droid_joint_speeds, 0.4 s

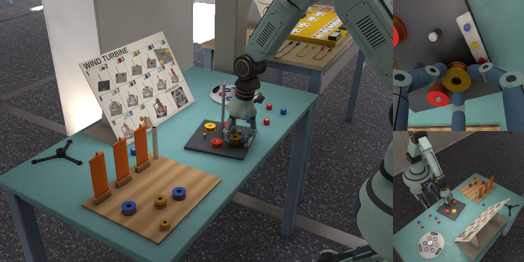R joints 8 27 114 8 23 -147, 450 -56 42, 12 2 -99, -68 73 -7, 31, tips 0 -25 146, 18 11 145, -21 12 146. Torso joints 230. Base. Camera -2 970 713, 44 -75 -50, -86 -50 0

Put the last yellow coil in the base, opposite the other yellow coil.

[0.00, -0.01, 0.00, 0.00, 0.00, 0.00, 0.77, 0.000, -0.035, 0.012, 0.038, 0.019, 0.018, -0.041, 0.029, 0.020, 0.000, 0.000, 0.000, 0.000]
